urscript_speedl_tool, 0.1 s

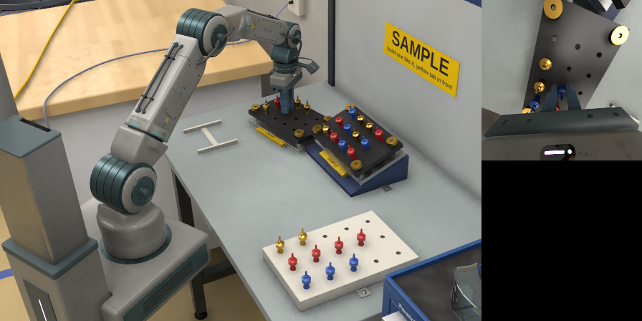R 67 917 1648, -1 100 0, -50 -1 -87, 17. Base. Camera 1782, -4 55 83, 100 7 0

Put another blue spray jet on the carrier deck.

speedl(in_tool([0.000, 0.000, 0.000, 0.00, 0.00, 0.00]), a=5)
rq_move(255)
set_base([0.000, 0.000, 0.00])
